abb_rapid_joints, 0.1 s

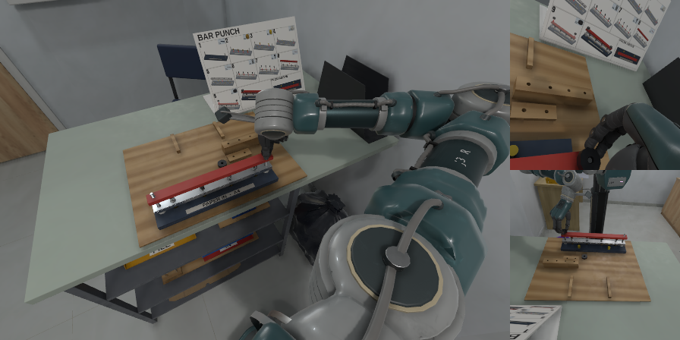R joints 85 98 -90 134 50 -88 95, 374 -415 910, 0 1 -100, 55 -83 0, 21, tips 15 29 124, 23 66 125, 6 64 126, -10 42 56, -22 42 51. Torso joints 628. Base. Camera 102 -63 1346, 44 -48 -76, -75 -67 0
MoveAbsJ [84.9,98.1,-89.9,133.9,50.1,-87.9,94.6], vmax, fine, tool0;
g_MoveTo 21.1;
Set_thumb [14.8,28.8,123.9];
Set_index [23.5,65.7,124.8];
Set_middle [6.1,64.1,125.6];
Set_ring [-10.0,42.4,56.0];
Set_little [-21.8,41.6,50.7];
Set_torso [627.8];
Set_base [0.0,0.0,0.0];

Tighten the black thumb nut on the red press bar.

MoveAbsJ [84.0,86.9,-88.2,128.1,56.5,-108.6,122.5], vmax, fine, tool0;
g_MoveTo 6.1;
Set_thumb [16.5,44.7,119.1];
Set_index [22.2,57.4,122.3];
Set_middle [5.9,54.9,122.2];
Set_ring [-10.2,42.6,55.9];
Set_little [-21.0,40.8,51.4];
Set_base [0.1,0.0,0.0];
